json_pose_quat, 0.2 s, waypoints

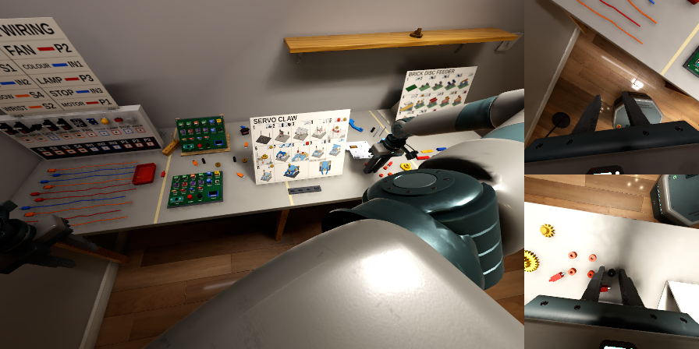R 258 -764 19, 0 0 -100, 43 90 0, 34. L 504 353 127, 0 0 -100, 27 -96 0, 50. Base. Head -33 54. Camera 115 -41 695, 49 -32 -81, -55 -84 0
{"right": {"position": [0.258, -0.764, 0.019], "rotation": [0.001, 0.219, 0.976, 0.000], "gripper": 0.034}, "left": {"position": [0.504, 0.353, 0.127], "rotation": [0.002, -0.991, -0.134, -0.002], "gripper": 0.050}, "base": [0.000, 0.000, 0.000], "head": [-0.577, 0.942]}

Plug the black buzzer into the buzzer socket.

{"right": {"gripper": 0.000}, "left": {"rotation": [0.001, -0.991, -0.134, -0.001]}}
